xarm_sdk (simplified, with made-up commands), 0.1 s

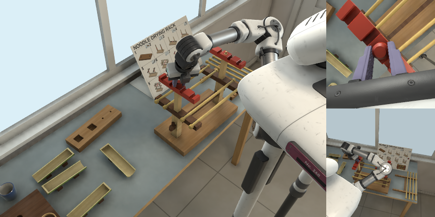R 572 156 349, 35 -8 -94, -23 -97 -1, 25. Base. Camera -159 610 1100, 61 -32 -72, -47 -88 0
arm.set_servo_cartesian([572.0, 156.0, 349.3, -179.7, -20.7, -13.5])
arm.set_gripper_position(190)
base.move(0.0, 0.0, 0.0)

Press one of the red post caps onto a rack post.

arm.set_servo_cartesian([573.4, 156.5, 347.8, -179.9, -20.4, -13.3])
arm.set_gripper_position(2)
base.move(-0.1, 0.0, 0.0)
